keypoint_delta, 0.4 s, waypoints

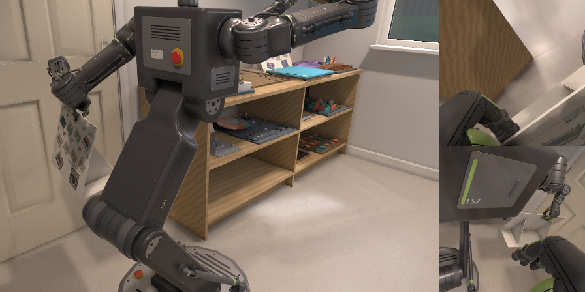R 160 94 1219, 1 99 -14, -100 0 -4, 96, tips 16 -12 123, 21 104 125, 4 106 126, -13 107 122, -28 103 103. L -581 439 1373, -24 95 -19, -75 -30 -58, 0, tips 15 -41 124, 23 -53 125, 6 -53 125, -9 -40 61, -20 -38 54. Base. Camera 1254, 1 37 93, 100 -3 0

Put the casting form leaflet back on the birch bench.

R500500500t500500500i500502499m500500500r500500500l499502499 L486413584528500472518502491t503477490i498511495m499511494r500500500l500500500 B500500500
